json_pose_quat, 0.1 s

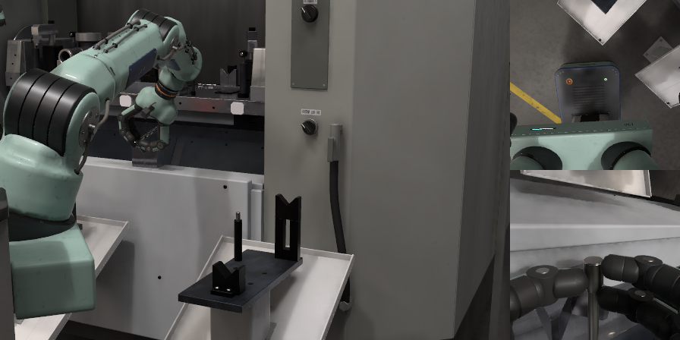R 834 -505 202, 50 33 -80, 47 66 58, 8, tips 0 -18 159, 15 14 160, -15 13 160. L 445 -73 538, 0 0 -100, 0 -100 0, 152, tips 0 92 177, 15 -91 178, -15 -91 178. Camera -1143 -122 556, 92 -34 -21, -34 -94 1
{"right": {"position": [0.834, -0.505, 0.202], "rotation": [0.190, 0.320, 0.892, 0.255], "gripper": 0.008, "thumb": [0.000, -0.018, 0.159], "index": [0.015, 0.014, 0.160], "middle": [-0.015, 0.013, 0.160]}, "left": {"position": [0.445, -0.073, 0.538], "rotation": [0.000, -1.000, 0.000, 0.000], "gripper": 0.152, "thumb": [0.000, 0.092, 0.177], "index": [0.015, -0.091, 0.178], "middle": [-0.015, -0.091, 0.178]}}

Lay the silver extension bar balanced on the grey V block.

{"right": {"position": [0.835, -0.506, 0.201], "gripper": 0.000, "thumb": [0.000, -0.006, 0.153], "index": [0.015, 0.004, 0.154], "middle": [-0.015, 0.002, 0.153]}, "left": {"position": [0.444, -0.073, 0.538]}}
